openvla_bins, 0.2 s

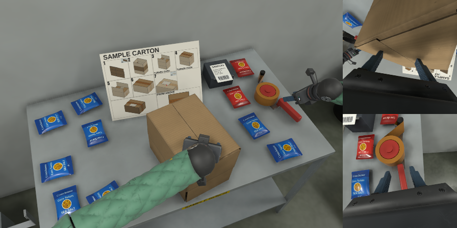R 524 -77 1337, -33 7 94, 86 -40 32, 51. L 106 96 1010, 16 -13 98, -97 -21 13, 88. Base. Camera 1110, 2 -60 -80

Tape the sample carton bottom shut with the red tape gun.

127 132 133 128 128 128 119 128 128 128 128 128 128 203 128 128 128
